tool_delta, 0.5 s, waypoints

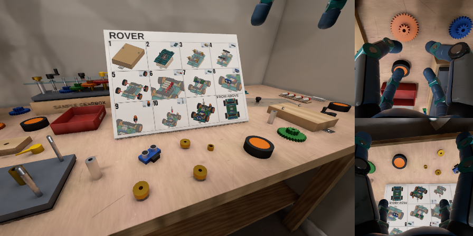R 154 -40 139, 0 100 0, -85 0 53, 126, tips 0 -73 123, 72 0 123, 0 72 123, -72 0 123. L -572 70 346, -1 100 0, -90 0 45, 46, tips 0 30 123, 30 0 123, 0 -30 123, -30 0 123. Base. Head 32 27. Camera 207, 0 45 89, 100 0 0

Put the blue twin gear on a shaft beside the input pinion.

R500500500 L442565522500500500499t500500500i500500500m500501500r500500500 B500500500
